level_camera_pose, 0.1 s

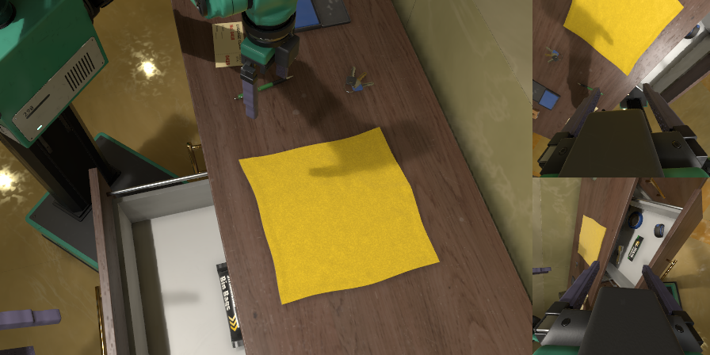R -302 703 100, 68 70 22, -57 70 -43, 80. L 7 657 467, 0 100 0, -52 0 -85, 80. Camera 1163, 1 90 43, 100 -1 0
R424676275568570522443570457080 L502664367500600500448500415080

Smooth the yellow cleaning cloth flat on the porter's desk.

R433681280570564531450575457080
